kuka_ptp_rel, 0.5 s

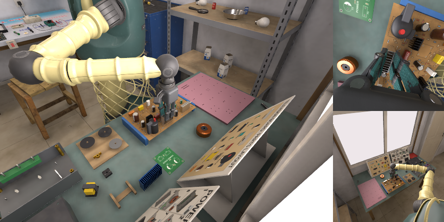R joints 120 98 58 116 85 90 -38, 508 -619 85, 0 0 -100, -84 54 0, 17. Torso joints 582. Base. Camera 644 -1177 629, -18 71 -68, 97 24 0

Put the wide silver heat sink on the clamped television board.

PTP_REL {A1 -0.40, A2 -0.14, A3 -0.73, A4 -0.29, A5 -0.31, A6 -1.05, A7 0.14}
GRIP(9.6)
